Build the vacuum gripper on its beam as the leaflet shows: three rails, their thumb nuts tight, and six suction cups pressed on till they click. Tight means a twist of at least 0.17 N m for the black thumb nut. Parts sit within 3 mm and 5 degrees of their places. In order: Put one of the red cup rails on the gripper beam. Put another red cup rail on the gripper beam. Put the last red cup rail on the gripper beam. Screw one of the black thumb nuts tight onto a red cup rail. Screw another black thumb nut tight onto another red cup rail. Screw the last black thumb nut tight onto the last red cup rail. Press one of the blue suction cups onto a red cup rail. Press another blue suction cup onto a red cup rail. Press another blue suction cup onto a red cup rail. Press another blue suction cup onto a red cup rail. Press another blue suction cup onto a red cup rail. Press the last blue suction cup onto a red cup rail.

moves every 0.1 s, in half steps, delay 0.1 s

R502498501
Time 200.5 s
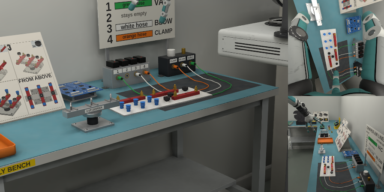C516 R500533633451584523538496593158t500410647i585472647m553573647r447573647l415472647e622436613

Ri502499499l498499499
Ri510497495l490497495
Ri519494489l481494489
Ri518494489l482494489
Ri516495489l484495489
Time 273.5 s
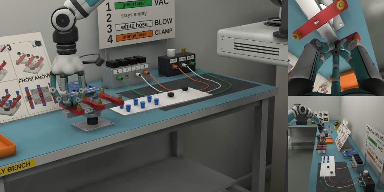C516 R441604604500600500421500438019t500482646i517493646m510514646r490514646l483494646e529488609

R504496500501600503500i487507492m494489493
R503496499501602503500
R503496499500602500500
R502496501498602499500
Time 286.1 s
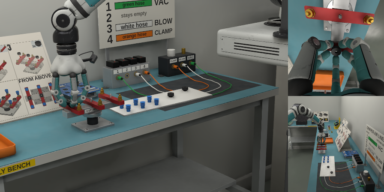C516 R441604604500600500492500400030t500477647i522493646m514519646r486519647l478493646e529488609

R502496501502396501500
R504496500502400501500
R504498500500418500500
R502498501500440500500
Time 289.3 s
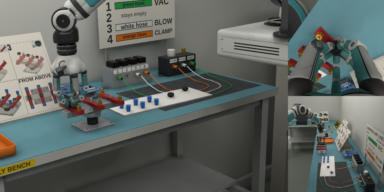C516 R442605604500600500456500590019t500482647i517493646m512514646r491515647l484496646e529488609

R500496500500598500500i489507493m487492492r507487492l514499492
R502496501500580500500i490509494l515496493
R502496501499560502500i491510494m485493493r505485493l515494493
R502496501501534503500
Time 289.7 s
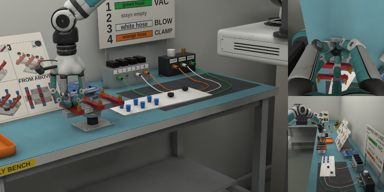C516 R441605604501600500524500597019t500483647i515491646m513512646r494517646l483499646e529488609

R502496501i491512494r502484493l515495493
R502496501500502500500i492513494m486492492r501483492l513501493
hold
hold
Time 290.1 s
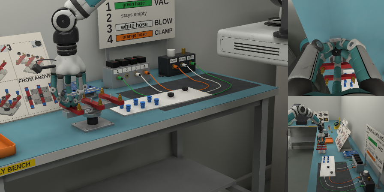C516 R441605604500600500538500593019t500483647i515491646m512514647r494517647l485493646e529488609

R504496501500506500500t500512494i489514492m486488490r503479490l516504491
R504496501500514500500t500518489i481517485m482481483r508472483l524507484
R502496501499536502500t500519488i479517483m480479481r509471481l526508482
R504496501499552502500i479518483r509470480
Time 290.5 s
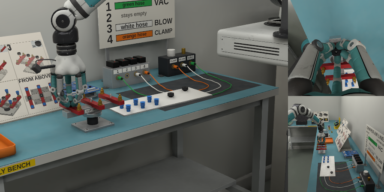C516 R441605604500600500542500591018t500483646i515492646m511514646r493517647l485493646e529488609

R504496501500538500500i480518483r508470480
Ri480519483
Rr507469480
hold
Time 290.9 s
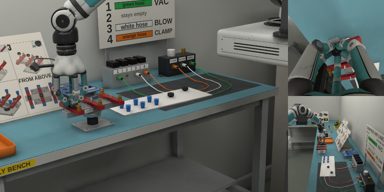C516 R441605604500600500563500578018t500484646i515492645m511514646r494517647l484494646e529488609

Rt500515491i483513487m485484486r508476485l520505487
Rt500505497i495505496m494494496r502491496l507502496
R504498501t500499500i501500500m500501500r499500500l499500500
Rr499500500
R504496501i501501500m500501500r499500500
R504496500500502500500t500500499i501501500m500501500r499500500l500500499
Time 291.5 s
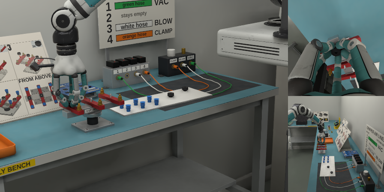C516 R441604604500600500563500578022t500481647i516490646m513514647r494518647l482494647e529488609

R504494500t500498499i503501499m501503499r498502499l498499499
R504484500t500495499i506500499m502505499r494504499l495498499
R504476501t500494500i507501500m502504500r494502500l495498500
R507468505t500496501i505501502l497499501
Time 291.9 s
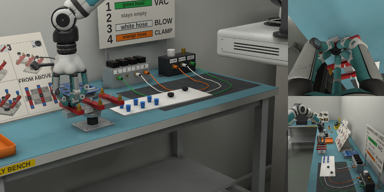C516 R441603604500600500564500577027t500479646i519491645m513517646r491520646l480493646e529487609

R515466512500498500500t500499501i502501502m500501501r497499501
R532470529500490500500i500501501r498499500
R550478548500478500500
R566482569500454500500
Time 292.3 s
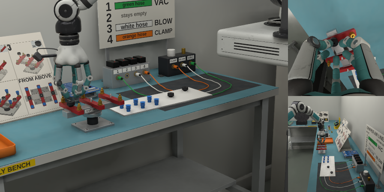C516 R445597608500600500561500579033t500475647i524492647m515520647r486520647l477492647e532481611

R579486580500432500500
R584490584500422500500
R582494584501418498500
R579498580501418498500
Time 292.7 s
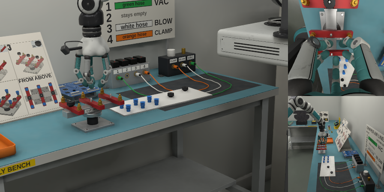C516 R461594624499600500519500598033t500475647i524493647m514520647r486520647l477492647e541468619

R579500580500418500500
R579500580502418501500
R579502580503420499500
R578506578501420498500
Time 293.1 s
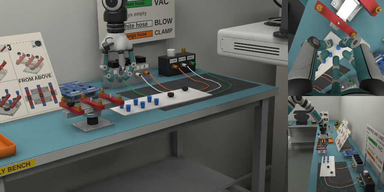C516 R476594640499600500465500594033t500475647i524493647m514520647r486520647l477492647e550460627

R578508578501420498500
R577510580503420499500
R576512577503422499500
R573516574500422500500
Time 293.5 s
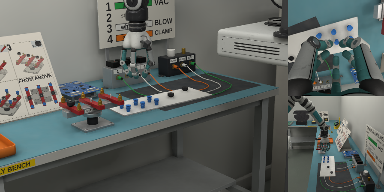C516 R495597660500600500413500549033t500475647i524493647m514520647r486520647l477492647e557456635

R573520574500422500500
R573524574501424498500
R568528570503436499500
R564534564503454499500
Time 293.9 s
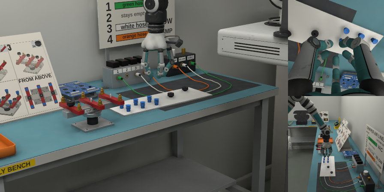C516 R511601677500600499400500492033t500475647i524493647m514520647r486520647l477492647e562456645

R550532548502472501500
R533526531500486500500
R519514518
R509504505
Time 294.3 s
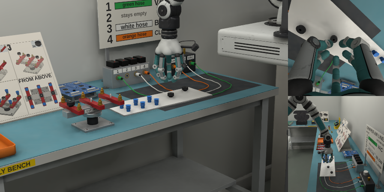C516 R522609688500600500405499469033t500475647i524493647m514520647r486520647l477492647e563459653

R503500499
hold
R502498501
hold
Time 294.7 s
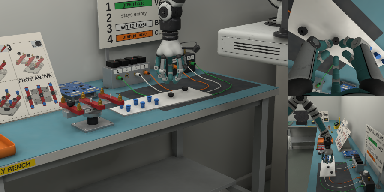C516 R522610688500600500405500468033t500475647i523493647m514520647r486520647l477492647e563460654

hold
R502498501
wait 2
R502518501
R502538501
R502548501
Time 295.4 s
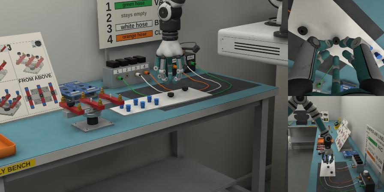C516 R522611689500600500405500468033t500475647i523493647m514520647r486520647l477492647e562461655

R503550499
R503540499
R503526499
R504512500
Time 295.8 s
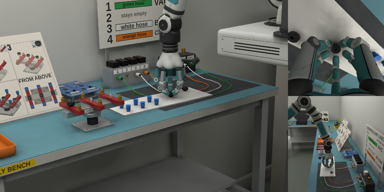C516 R522622689500600500405500468033t500475647i523493647m514520647r486520647l477492647e557468659

hold
hold
hold
Rt500504500i496501500m498497500r502497500l503502500
Rt500506500i495502500m497496500r503496500l504502500
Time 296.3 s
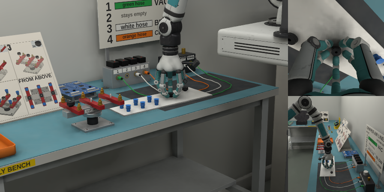C516 R522623689500600500405500468032t500476647i523493647m514520647r486520647l477492647e557469659

Rt500506500i495502500m497496500r503496500l505502500
Rt500506500i494502500m497495500r503496500l505502500
Rt500502500i494502500m497495500r503496500l505502500
Rt500500499i499500499m499499499r501499499l505502499
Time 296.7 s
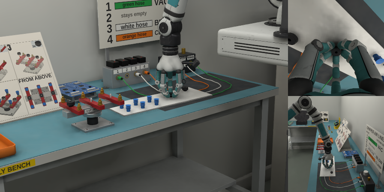C516 R522623689500600500405500468022t500482648i518494648m512516648r489516647l482494647e557469659

Rt500506497i493502496m495494496r504495497l506502497
Rt500512494i486504491m491488491r508488492l513504492
Rt500513494i483505491m490486491r510487491l515505491
Rm490486491
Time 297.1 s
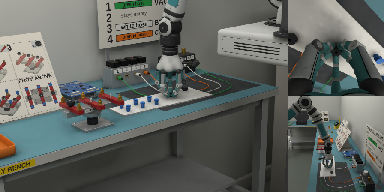C516 R522624689500600500405500468020t500483647i517495647m511515647r489515647l484495647e557469659

hold
Rl514504491
hold
hold
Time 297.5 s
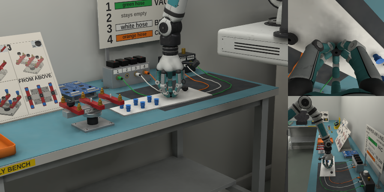C516 R522624689500600500405500468019t500483647i517495647m511515647r489515646l484495646e557469659

R502486501
R501470498
R500446496500498500500
R496430492500492500500i485505491l514503492
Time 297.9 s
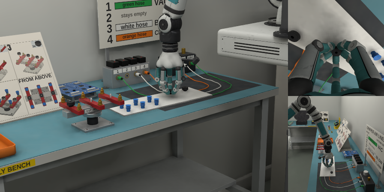C516 R522619688500600500405500468019t500483647i517495647m511515647r489515646l484495646e558467658

R480422473500474500500t500512494i484505491m489486491r511487491l515503492
R460424453500452500500
R444436437500430500500t500514492i482505489m488484489r512485489l517504490
R436452425500416500500t500515491i480506487m487483487r513484488l519505489
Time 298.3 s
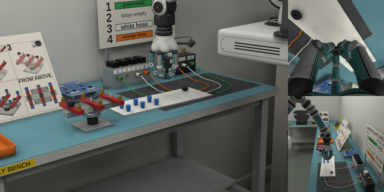C516 R515603681500600501417500444019t500483647i517495647m511515647r489514646l484495646e563457649

R431464421500410500500t500516491i479506486m486482486r514483487l520505488
R430470419500408500500i479506487
R430478419498408499500
R428482418498410499500
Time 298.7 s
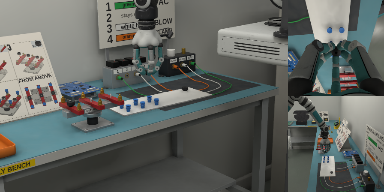C516 R499595663500600501473501404019t500483647i516495646m510515647r489514646l484495646e560454637

R429486416499410502500
R429490416499410502500
R430494417498410499500
R429496416498408499500
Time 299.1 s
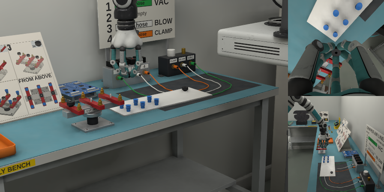C516 R482593645500600501542501409019t500483647i516495646m510515647r489514646l484495646e553457629

R429500416499408502500
R428504418499412502500
R433508422499428502500
R439512428499446502500
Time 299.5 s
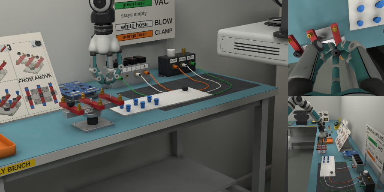C516 R465594626500600501590500456019t500483647i516495646m510515647r489514646l484495646e545464620

R456512445500468500500
R473510464497488501500
R488504485497496501500t500513493i483504490m488485489r513486489l517505490
R499498497499500502500t500511494i486503492m490487491r512489491l514504492
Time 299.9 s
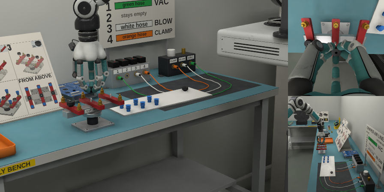C516 R456597615500600500597500475019t500483647i516495646m510515647r489514646l484495646e538472615

hold
R503498499
R503500499i485504492
R502510501
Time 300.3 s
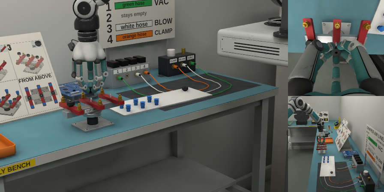C516 R456597615500600500597500475019t500483647i516495646m511514647r490515646l484495646e538472615

R502518501
R502518501
R502514501
R504510501
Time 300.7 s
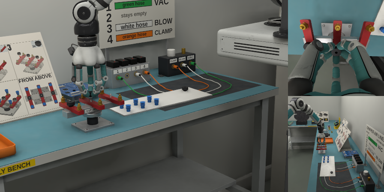C516 R456601615500600500597500475019t500483647i516495647m511514647r490515646l484495646e536474615

R504508501i485505491m489488491r510488491
R502508501
R503508499
R503504499
